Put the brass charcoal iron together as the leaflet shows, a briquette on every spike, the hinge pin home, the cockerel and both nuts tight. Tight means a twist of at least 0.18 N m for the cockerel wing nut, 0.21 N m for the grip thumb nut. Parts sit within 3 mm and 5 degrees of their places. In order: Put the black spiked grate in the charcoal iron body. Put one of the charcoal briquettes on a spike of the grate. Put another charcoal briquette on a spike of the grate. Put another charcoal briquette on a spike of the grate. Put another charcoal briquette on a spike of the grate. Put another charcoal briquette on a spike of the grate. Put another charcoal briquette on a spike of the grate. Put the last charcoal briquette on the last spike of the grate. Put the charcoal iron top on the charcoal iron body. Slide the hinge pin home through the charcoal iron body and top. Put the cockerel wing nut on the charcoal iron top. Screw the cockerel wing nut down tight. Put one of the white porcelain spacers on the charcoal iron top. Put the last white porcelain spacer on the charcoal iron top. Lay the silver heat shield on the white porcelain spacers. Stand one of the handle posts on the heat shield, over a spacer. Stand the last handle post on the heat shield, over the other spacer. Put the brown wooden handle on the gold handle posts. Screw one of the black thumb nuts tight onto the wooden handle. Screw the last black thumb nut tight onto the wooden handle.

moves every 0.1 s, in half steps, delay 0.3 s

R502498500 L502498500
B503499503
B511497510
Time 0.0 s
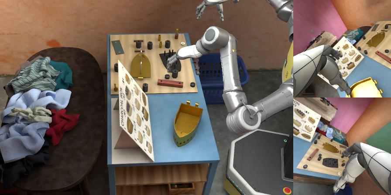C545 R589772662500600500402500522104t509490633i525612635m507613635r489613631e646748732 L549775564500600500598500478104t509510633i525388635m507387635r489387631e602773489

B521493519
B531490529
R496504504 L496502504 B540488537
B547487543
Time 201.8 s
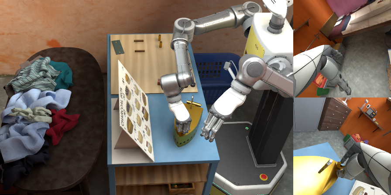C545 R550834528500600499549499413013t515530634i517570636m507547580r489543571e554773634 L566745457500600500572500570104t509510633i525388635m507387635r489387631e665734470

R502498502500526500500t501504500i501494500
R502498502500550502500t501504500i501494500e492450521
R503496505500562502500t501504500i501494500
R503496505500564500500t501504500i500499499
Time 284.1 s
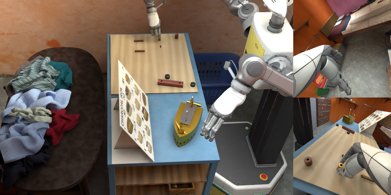C545 R530850729525597502502501400005t516535634i517566636m507547580r489544571e591766755 L566744458500600500572500570104t509510633i525388635m507387635r489387631e665734470

Rt502518494i503482493r500500497
Rt502520493i503482493m500500496r500500497
Rt502520493i503481493m500500497r500500497
Rt502519493m500500497r500500497
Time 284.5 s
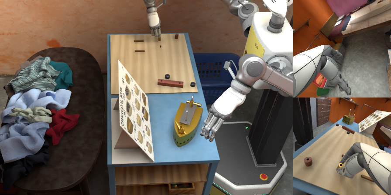C545 R530850729525597502502501400002t516537634i517564635m507547579r489544570e591766755 L566744458500600500572500570104t509510633i525388635m507387635r489387631e665734470

Rt502519493m500500497r500500497
R502496500t502519493m500500497r500500497
R502486500t502518493m500500497r500501497
R502476500t502518493m500500497r500501497
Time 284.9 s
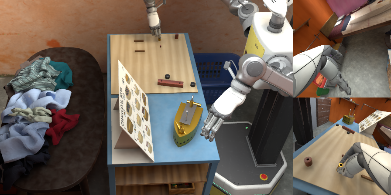C545 R530850729525597502502501400001t516538634i518563636m507547575r489544566e591766755 L566744458500600500572500570104t509510633i525388635m507387635r489387631e665734470

R502466498t502518494m500500497
R502460498t502518494m500501497r500501498
R502448490t502518494i502481492
R504436478t502519493r500501499
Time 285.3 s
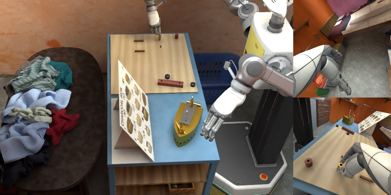C545 R530847729525597502502501400001t517538633i518564636m507547571r489545562e592765755 L566744458500600500572500570104t509510633i525388635m507387635r489387631e665734470

R508424459500498500500t502519493r499501499e508464500
R510416441t502519493e509460498
R511410421t502519493e509464498
R515412405t502519493e501468494
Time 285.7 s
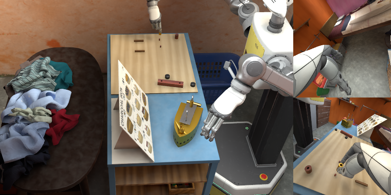C545 R530836726525597502502501400002t516537634i517563635m507548568r489546561e595761756 L566744458500600500572500570104t509510633i525388635m507387635r489387631e665734470

R518422398498498498500t502519493e494474491
R517432393t502519493e488478487
R517448393498498500500t502519493e479482484
R517466393t502519493e473486480
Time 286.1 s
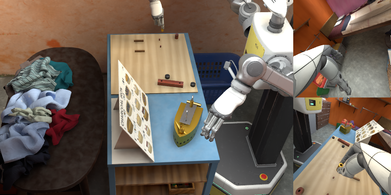C545 R533818709525597503503502400002t516537634i517563635m507548568r488546560e597753756 L566745458500600500572500570104t509510633i525388635m507387635r489387631e665734470

R517482393498498500500t502519493
R517492391t502519493
R517498391498498500500t502519493
R517498393t502519493e454494465
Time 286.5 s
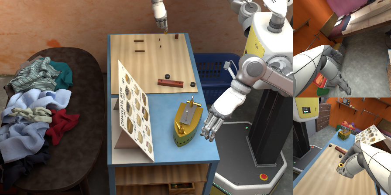C545 R536808687525597503504502400002t516537634i517563635m507548568r488546560e594748753 L566745458500600500572500570104t509510633i525388635m507387635r489387631e665734470

R517500393t502519493
R517500393498498502500t502519493
R517500393t502519493
R515500393t502519493e446494445
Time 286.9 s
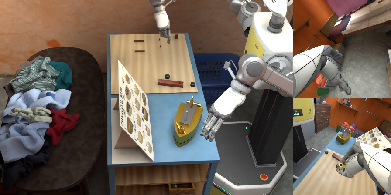C545 R539808664526597504506502400002t516537634i517563635m507548568r488546560e585748747 L566745458500600500572500570104t509510633i525388635m507387635r489387631e665734470

R515500393498498500500t502519493
R517500393t502519493
R517500393t502519493
R517500393498498502500t502519493e449494425
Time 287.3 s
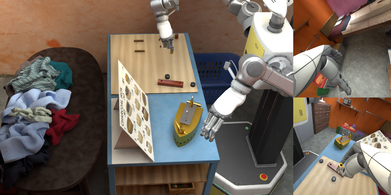C545 R542808642526597504507502400002t516537634i517563635m507548568r488546560e575747737 L566745457500600500572500570104t509510633i525388635m507387635r489387631e665734470

R517500393t502519493e453490419
R515498393t502519493e456492414
R514500395498500502500t502519493e460496413
R515500393498498502500t502519493e463496407
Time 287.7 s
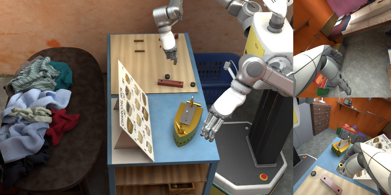C545 R545808619526596505509502400002t516537634i517563635m507548568r488546560e564746722 L566745457500600500572500570104t509510633i525388635m507387635r489387631e665734470

R517500393t502519493i503482493e468496404
R517500393t502519493e472500403
R517500393498500502500t502519493e477502400
R515500393498498502500t502519493e483504401
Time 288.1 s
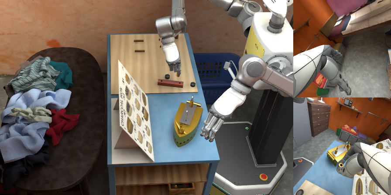C545 R548808596526596505510502401002t516537634i517563635m507548568r488546560e555743704 L566745457500600500572500570104t509510633i525388635m507387635r489387631e665734470

R514500395t502519493e488506396
R515498393t502519493e494506397
R516500397498498502500t502519493e498510398
R515500401t502519493e503512401
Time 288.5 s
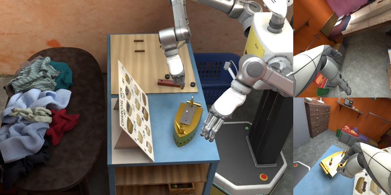C545 R551808574526597505512502401002t516537634i517563635m507548568r488546560e551743683 L566745457500600500572500570104t509510633i525388635m507387635r489387631e665734470

R512500417t502519493e507512414
R509500432t502519493
R507498454t502519493
R505498473t502519493
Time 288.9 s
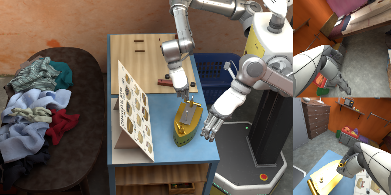C545 R554808553525597506513502401002t516537634i517563635m507548568r488546560e550744662 L566745457500600500572500570104t509510633i525388635m507387635r489387631e665734470

Rt502519493
Rt502519493
R502500502t502519493
Rt502519493
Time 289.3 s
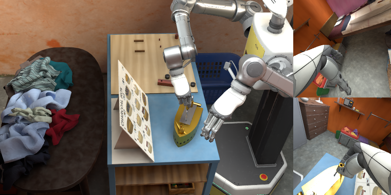C545 R555808544525597505513502401002t516538634i517563635m507548568r488546560e552745652 L566745457500600500572500570104t509510633i525388635m507387635r489387631e665734470

Rt502519493
Rt502519493
Rt502519493
R503496505t502519493
Rt502519493
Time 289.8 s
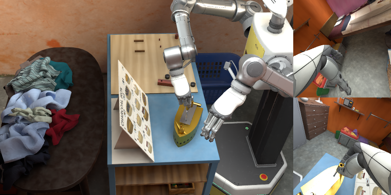C545 R555808543525597505513502401002t516537634i517563635m507548568r488546560e551745652 L566745457500600500572500570104t509510633i525388635m507387635r489387631e665734470

Rt502519493
Rt502519493
Rt502519493
R502500502496500497500t502519493
R499504504493500495500t502519493
R499508504493500497500t502519493
R501510504t502519493
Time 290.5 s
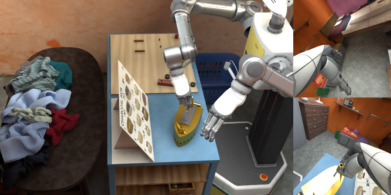C545 R555808544525597505513501401002t516537634i517563635m507548568r488546560e552745652 L566745457500600500572500570104t509510633i525388635m507387635r489387631e665734470

R504510503t502519493
R504508501t502519493
R502506500t502519493
R502502502t502519493
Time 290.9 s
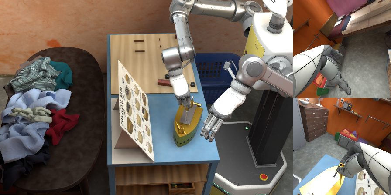C545 R555810544527596501513497401002t516537634i517563635m507548568r488546560e550749654 L566745457500600500572500570104t509510633i525388635m507387635r489387631e665734470

Rt502519493
Rt502519493
Rt502519493
R502500502t502519493
